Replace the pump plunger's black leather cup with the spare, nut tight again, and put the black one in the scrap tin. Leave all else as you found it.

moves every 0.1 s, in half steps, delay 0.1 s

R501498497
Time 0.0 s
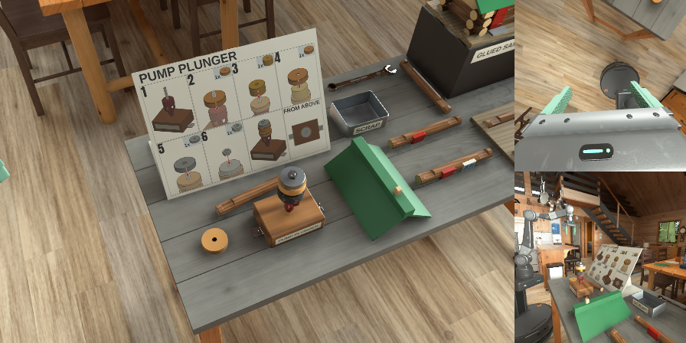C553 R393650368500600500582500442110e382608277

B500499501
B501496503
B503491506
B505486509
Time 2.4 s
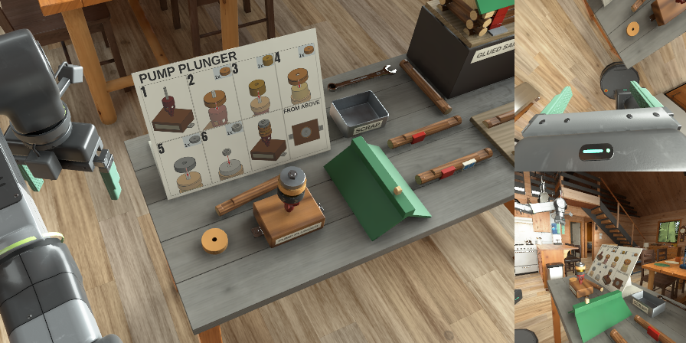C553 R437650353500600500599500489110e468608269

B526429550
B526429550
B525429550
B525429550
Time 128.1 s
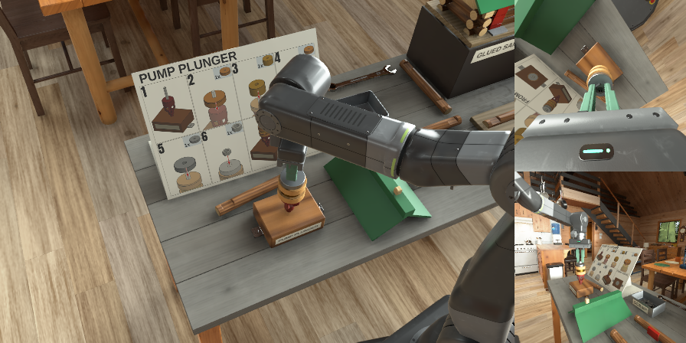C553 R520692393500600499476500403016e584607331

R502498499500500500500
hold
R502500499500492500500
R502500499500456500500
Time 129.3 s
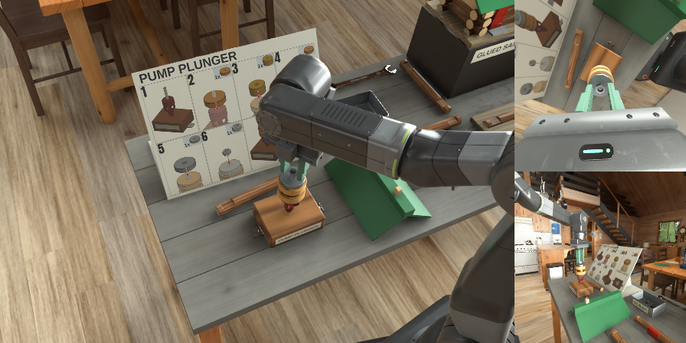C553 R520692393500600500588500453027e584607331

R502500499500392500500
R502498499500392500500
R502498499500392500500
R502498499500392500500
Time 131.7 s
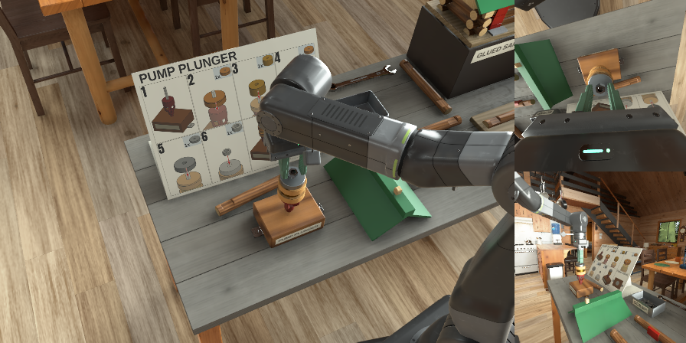C553 R521692393500600500404500472027e584607331

hold
hold
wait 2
R502500499500544500500
R502500499500590500500
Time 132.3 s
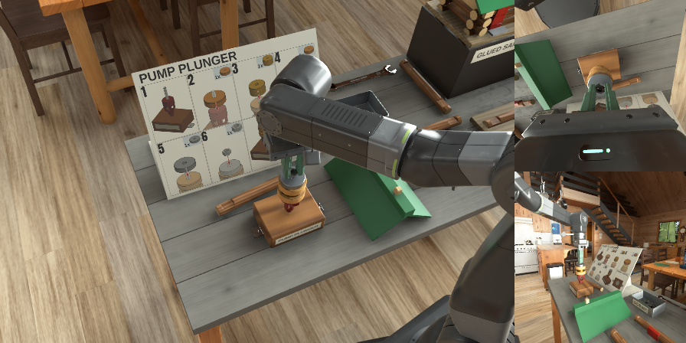C553 R520692393500600500404500472016e584607331

R502500499500608500500
R502500499500608500500
R500500500500608500500
R500500500500608500500
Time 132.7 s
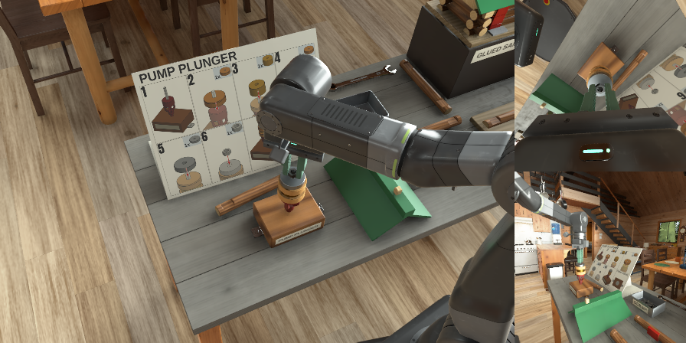C553 R521692393500600500410500543016e584607331

R500500500500608500500
R500500500500608500500
R500500500500608500500
R500500500500608500500
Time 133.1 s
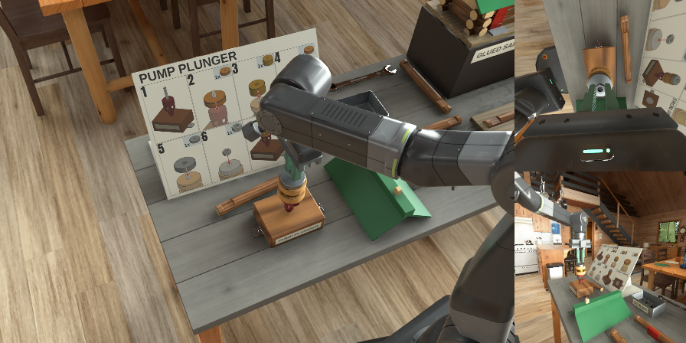C553 R521692393500600500469500595016e584607331

R500500500500608500500
R500500500500608500500
R500500500500606500500
R500500500500606500500
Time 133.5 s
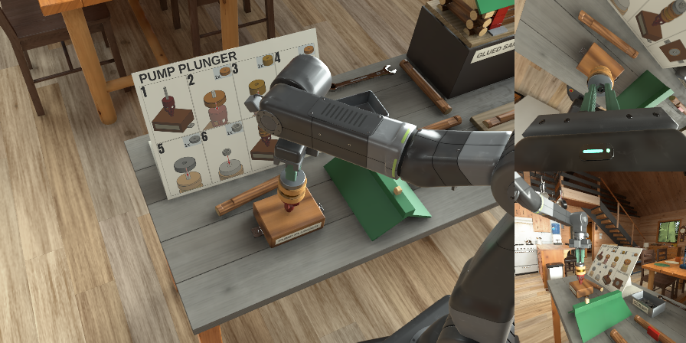C553 R521692392500600500547500588016e584607331

R500500500500608500500
R500500500502608499500
R500500500502608499500
R500500500500608500500
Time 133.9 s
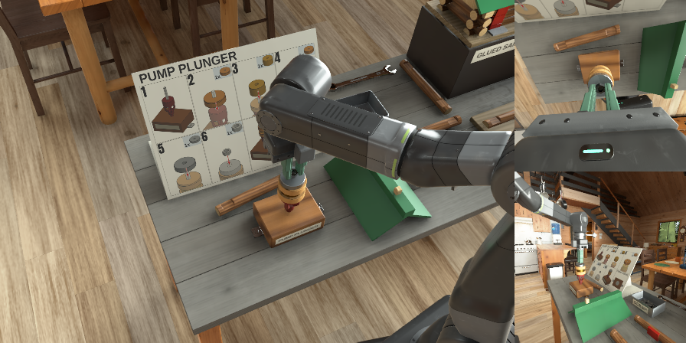C553 R521692392500600500596500528016e584607331

R500500500501608502500
R500500500501608502500
R500500500500608500500
R500500500500608500500
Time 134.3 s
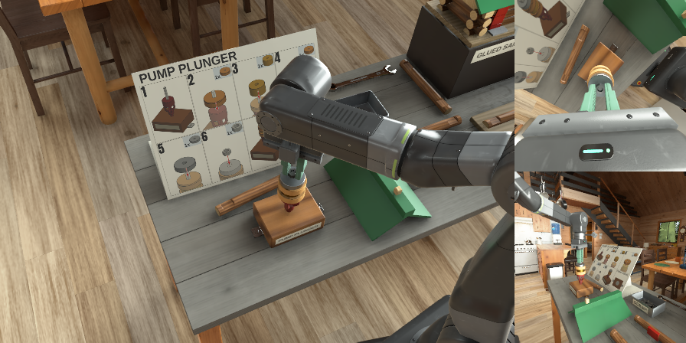C553 R520692392500600500587500450016e584607331

R500500500500608500500
R502500499500608500500
R502500499502608499500
R502500499502600499515
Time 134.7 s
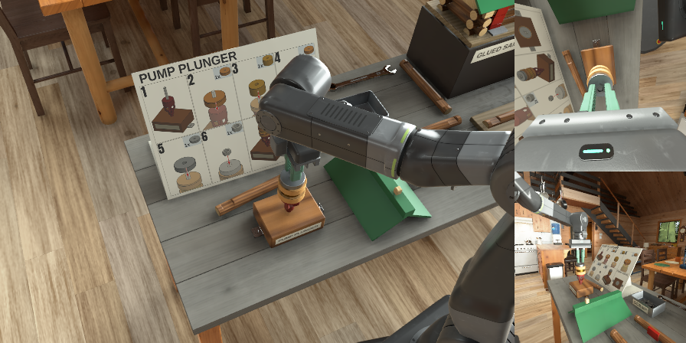C553 R520692392500600499524499403016e584607331

R502498499500564500511
hold
hold
hold
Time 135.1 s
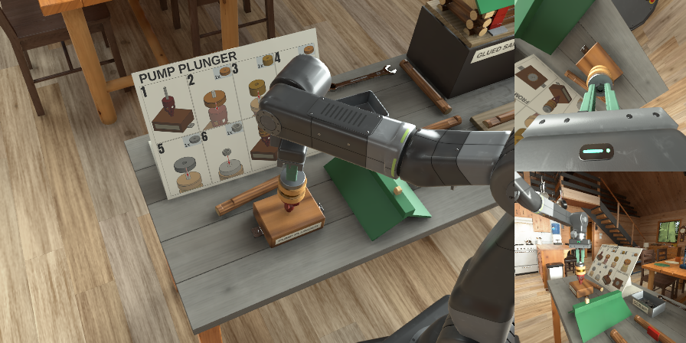C553 R520692393500600499476500403019e584607331

hold
hold
hold
R500500500500456500500
R500500500500412500500
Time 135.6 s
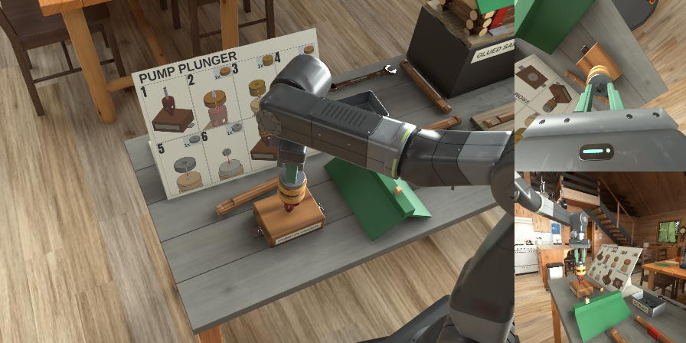C553 R520692392500600500480500402027e584607331

R502500499500394500500
R502500499501392502500
R502498499501392502500
R502498499500392500500
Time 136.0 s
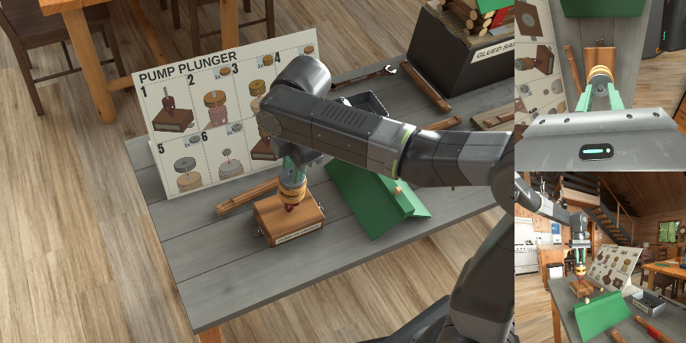C553 R520692392500600500555500416027e584607331

R502500499499392498500
R502500499500392500500
R502498499500392500500
R502498499500392500500
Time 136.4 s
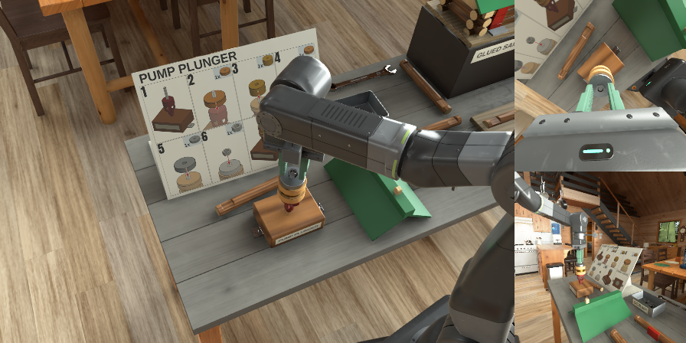C553 R520692392500600500598500482027e584607331

R500500500500392500500
R501500502500392500500
R503500501500392500500
R502498499500392500500
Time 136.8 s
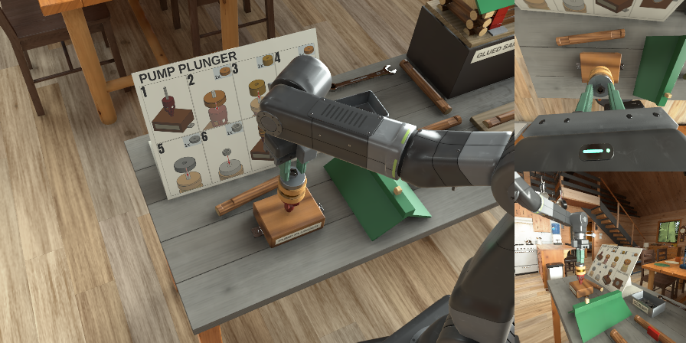C553 R520692393500600500581500558027e584607331

R501498497500392500500
R502498499500392500500
R502500499500392500500
R500500500500392500500
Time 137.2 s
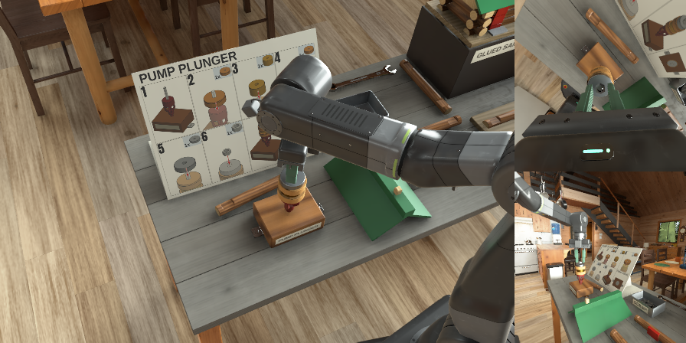C553 R521692393500600500514500599027e584607331

R500500500500392500500
R502498499500392500500
R502498499500392500500
R502500499500392500500
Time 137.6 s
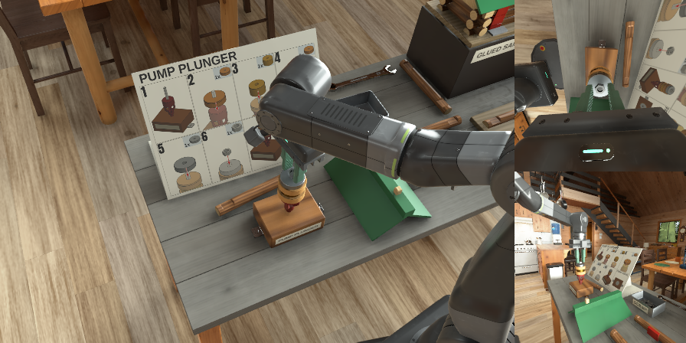C553 R520692392500600500438500579027e584607331

R502500499500392500500
R502500499501394502500
R502498499501394502500
R502498499500400500500
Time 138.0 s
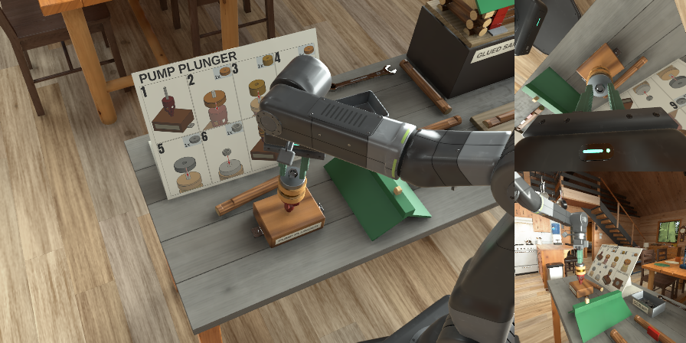C553 R520692392500600500401500511027e584607331

R500498500500436500500
R500500500500476500500
hold
R502500499500500500473
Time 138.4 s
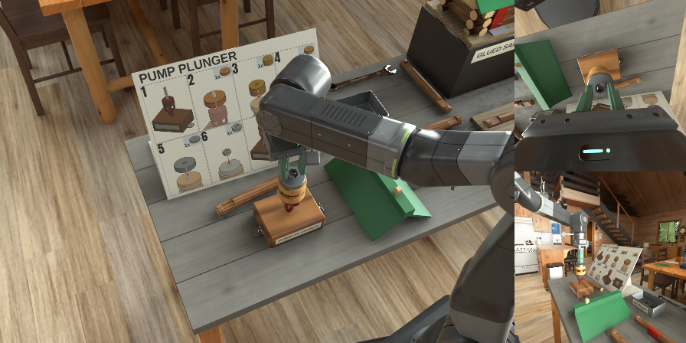C553 R520692393500600500404500472027e584607331

hold
hold
hold
hold
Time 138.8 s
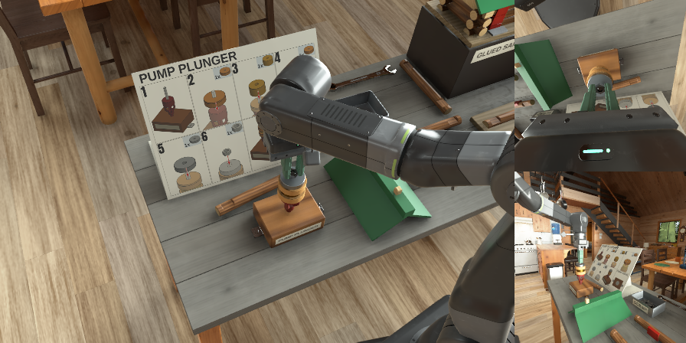C553 R520692393500600500404500472016e584607331

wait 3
R502498499500546500500
R502498499500590500500
R502498499500606500500
R500498500500608500500
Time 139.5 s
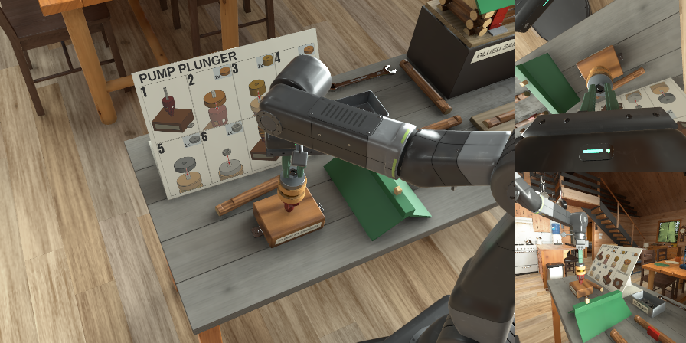C553 R521692393500600500401500514016e584607331

R500498500500608500500
R500498500500608500500
R500498500500608500500
R500498500500608500500
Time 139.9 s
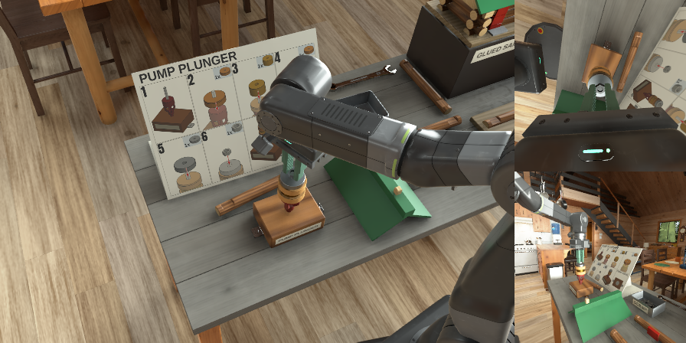C553 R521692393500600500434500575016e584607331

R500498500500608500500
R500498500500608500500
R500498500500608500500
R500498500500608500500
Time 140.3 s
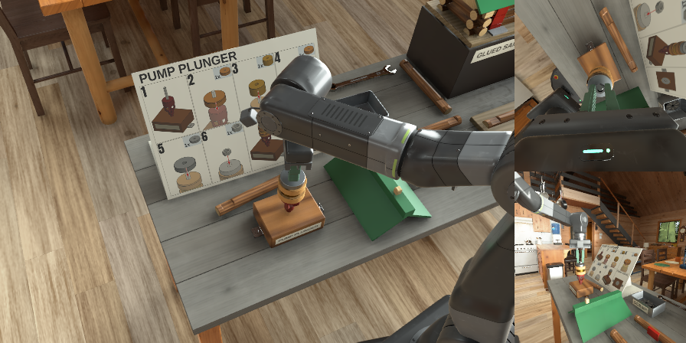C553 R521692392500600500508500600016e584607331

R500498500500608500500
R500498500500608500500
R500498500500608500500
R500498500500608500500
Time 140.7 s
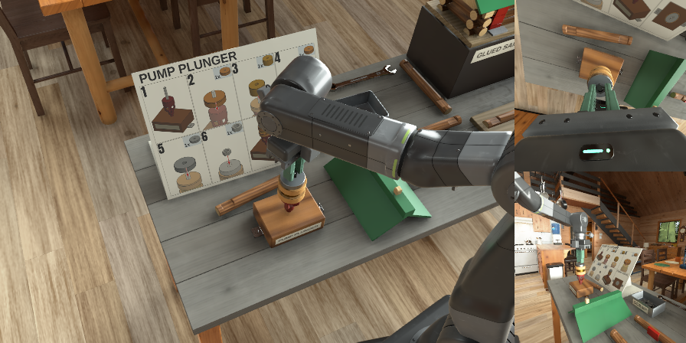C553 R521692392500600500578500563016e584607331

R500498500500608500500
R500498500500608500500
R500498500500608500500
R500498500500608500500
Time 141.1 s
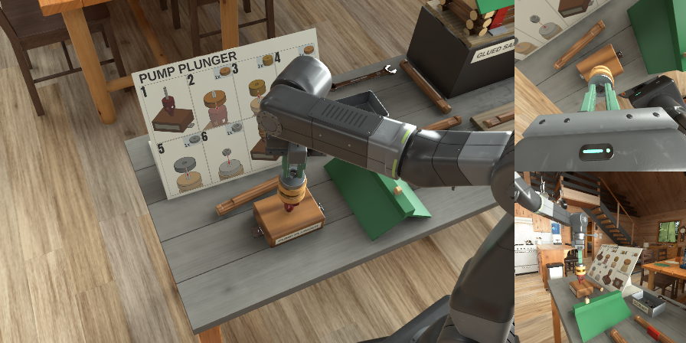C553 R520692392500600500599500488016e584607331

R500498500500608500500
R500498500500608500500
R500498500500606500500
R502498499500606500500
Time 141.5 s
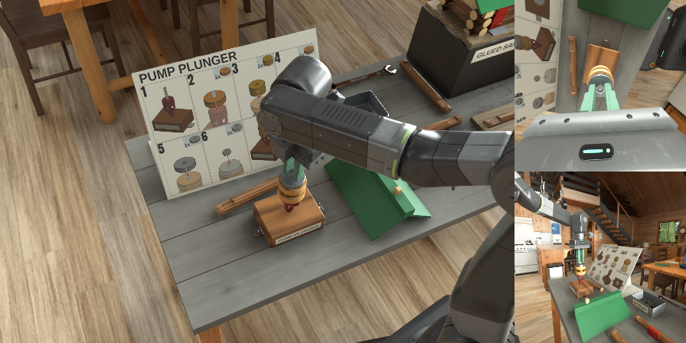C553 R520692392500600500560500420016e584607331

R502498499500608500500
R502498499500602500515
R502498499500564500511
hold
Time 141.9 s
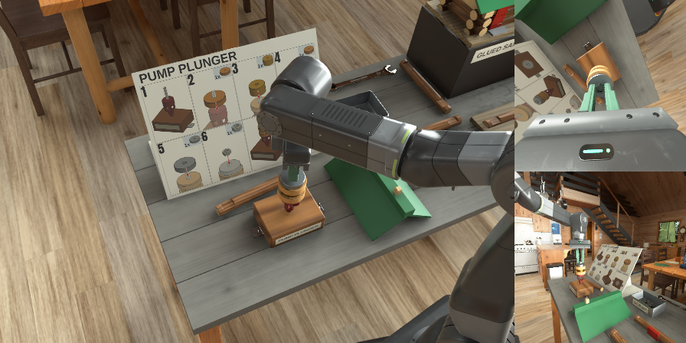C553 R520692392500600500486500401016e584607331

hold
R500500500500500500500
hold
R502500499
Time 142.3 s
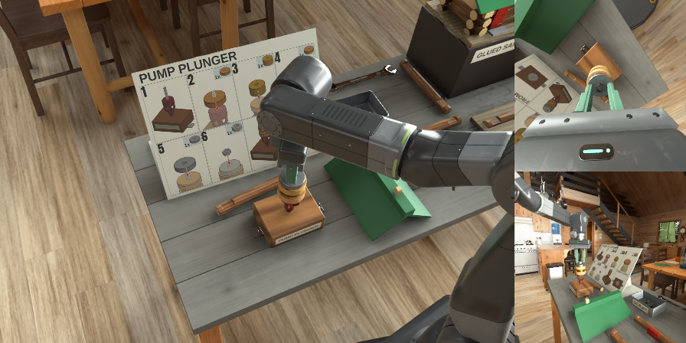C553 R520692393500600500476500403027e584607331

hold
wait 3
R502498499500456500500
R502498499500410500500
R500498500500394500500
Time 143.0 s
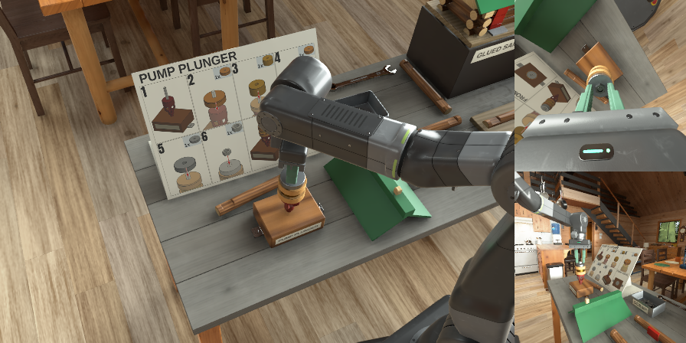C553 R520692392500600500488500401027e584607331

R500500500500392500500
R502500499500392500500
R502500499500392500500
R502498499500392500500
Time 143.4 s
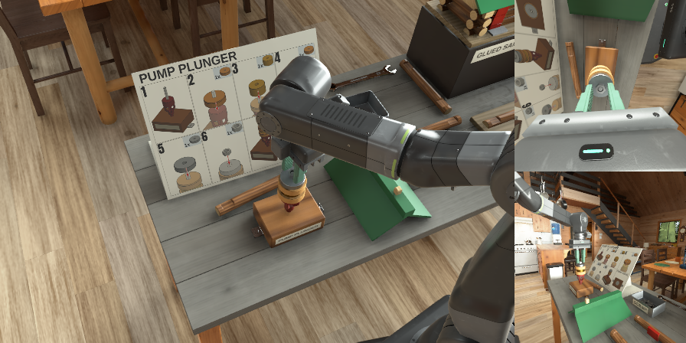C553 R520692393500600500563500422027e584607331

R502498499500392500500
R502498499500392500500
R502500499500392500500
R500500500500392500500
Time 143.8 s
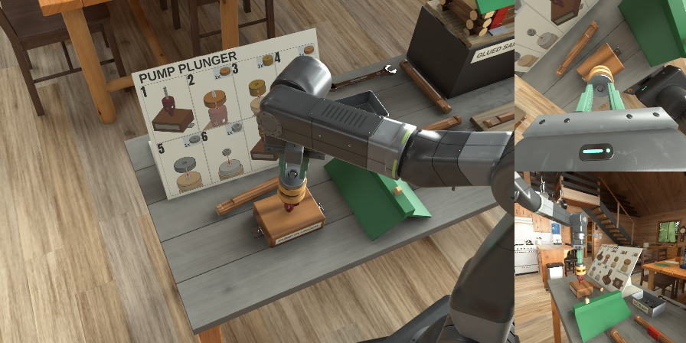C553 R520692392500600500600500492027e584607331

R500500500500392500500
R502500499500392500500
R502498499500392500500
R502498499500392500500
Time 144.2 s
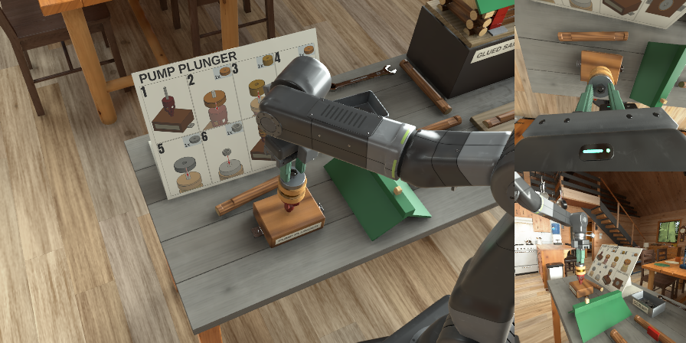C553 R520692392500600500575500566027e584607331

R502500499500392500500
R502500499500392500500
R500498500500392500500
R500498500500392500500
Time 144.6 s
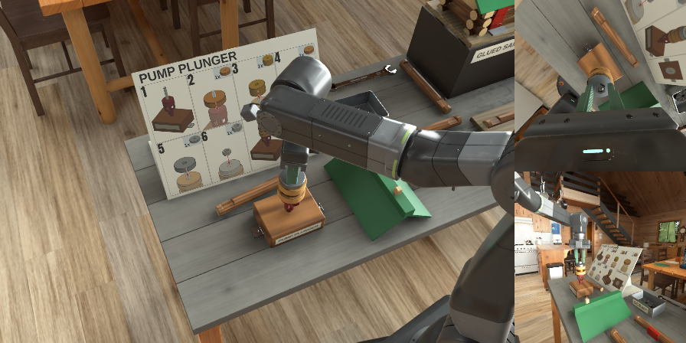C553 R520692392500600500504500600027e584607331

R502500499500392500500
R502500499500392500500
R502498499500394500500
R502498499500394500500
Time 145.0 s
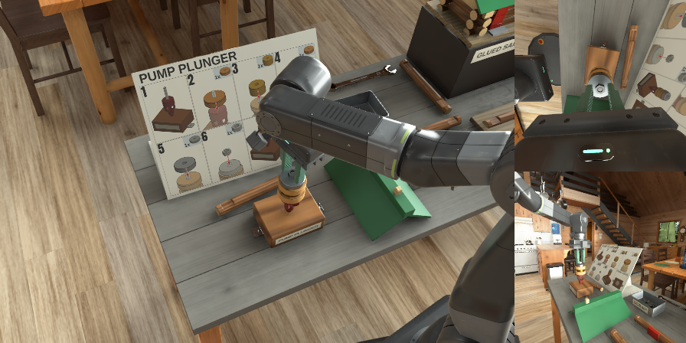C553 R520692392500600500431500572027e584607331

R502500499500392500500
R502500499500392500500
R502500499501400502500
R502498499501436502500
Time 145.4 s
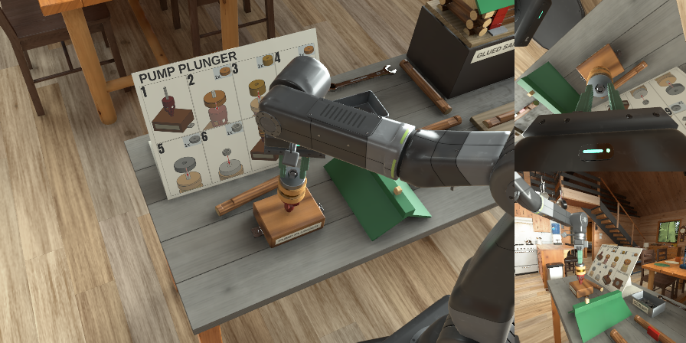C553 R520692392501600500400501500027e584607331

R502498499500476500500
hold
R500500500500500500473
hold
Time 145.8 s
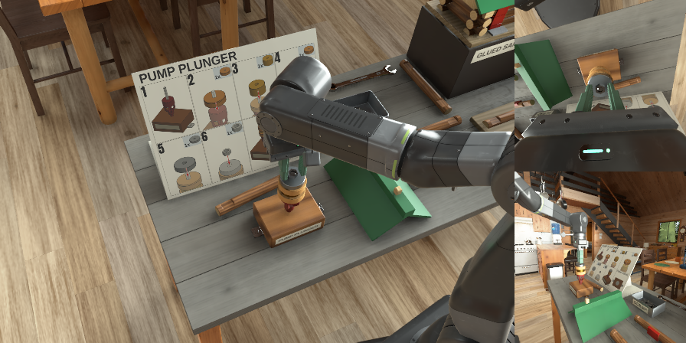C553 R520692392500600500404500472027e584607331

hold
hold
hold
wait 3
R500498500500546500500
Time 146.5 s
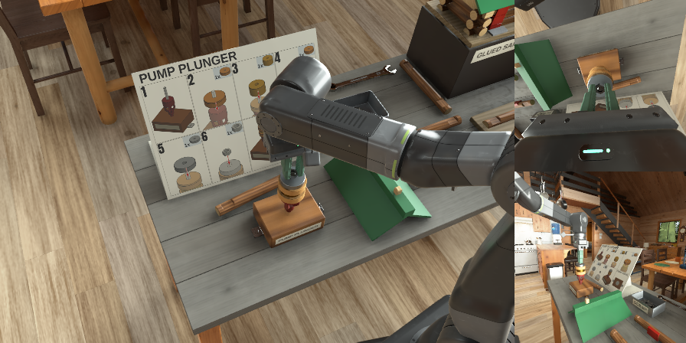C553 R520692392500600500404500472016e584607331

R500498500500590500500
R500498500500606500500
R500498500500608500500
R500498500500608500500
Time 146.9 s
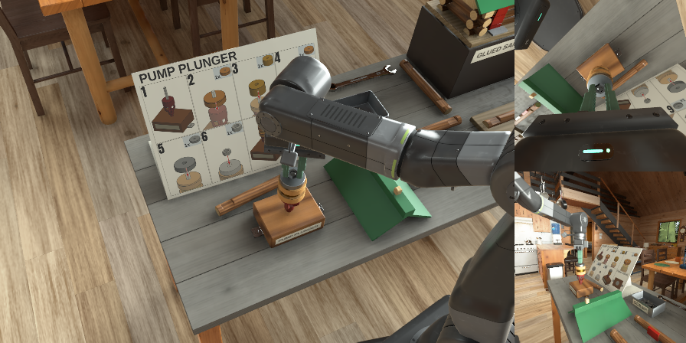C553 R520692392500600500403501524016e584607331

R500498500500608500500
R500498500500608500500
R500498500500608500500
R500498500502608499500
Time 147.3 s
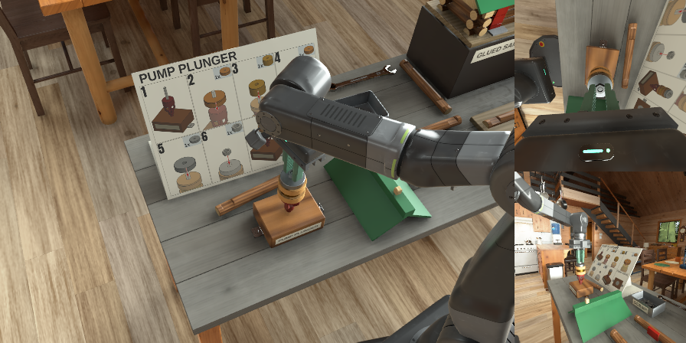C553 R521692392500600499450501587016e584607331

R500498500502608499500
R500498500501608502500
R500498500501608502500
R500498500500608500500
